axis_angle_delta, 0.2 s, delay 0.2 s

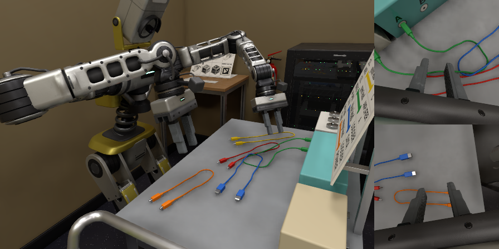R 414 -262 1028, 29 0 -96, 0 -100 0, 36. L 532 128 940, 38 -31 -87, -75 -65 -10, 28. Base. Camera 701 -727 1292, -49 79 -37, 86 51 -3

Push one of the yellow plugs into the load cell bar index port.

right position: 0.0 0.0 0.0; rotation: -0.58 -0.19 -0.79 0.1
left position: -2.4 0.2 -0.3; rotation: 0.15 0.08 -0.98 15.8
base: 0.0 0.0 0.0
